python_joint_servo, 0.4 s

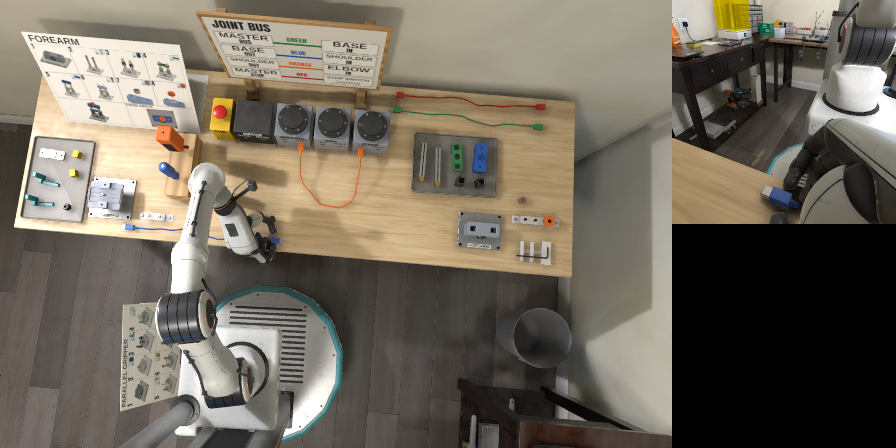R joints -9 26 105 -58 113 167, 457 -80 800, 3 -53 -85, -100 -6 0, 17, tips 24 40 155, 25 93 157, 9 61 105, -14 57 93, -30 55 85. Torso joints 357. Base. Camera 319 -272 2205, 14 1 -99, 5 -100 0
arm.servo_j([-0.155, 0.448, 1.833, -1.017, 1.966, 2.919])
arm.gripper.move(0.017)
arm.move_thumb(0.024, 0.040, 0.155)
arm.move_index(0.025, 0.093, 0.157)
arm.move_middle(0.009, 0.061, 0.105)
arm.move_ring(-0.014, 0.057, 0.093)
arm.move_little(-0.030, 0.055, 0.085)
torso.move(0.357)
base.move(0.000, 0.000, 0.000)

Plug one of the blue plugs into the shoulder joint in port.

arm.servo_j([-0.155, 0.447, 1.833, -1.017, 1.966, 2.920])
arm.gripper.move(0.010)
arm.move_thumb(0.024, 0.045, 0.155)
arm.move_index(0.025, 0.088, 0.157)
arm.move_middle(0.009, 0.062, 0.105)
arm.move_little(-0.030, 0.055, 0.084)
